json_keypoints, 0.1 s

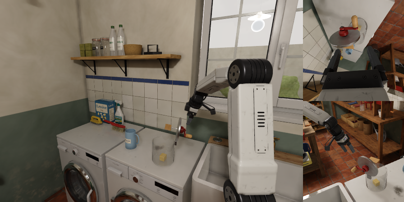R 390 -386 351, 35 -23 -91, -27 90 -34, 68. Camera 158 400 647, 50 -83 -24, -86 -52 0
{"arm": {"points": [347.6, -358.0, 459.5, 401.5, -425.5, 365.3, 377.8, -346.5, 335.9]}}

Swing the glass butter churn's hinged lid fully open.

{"done": true}
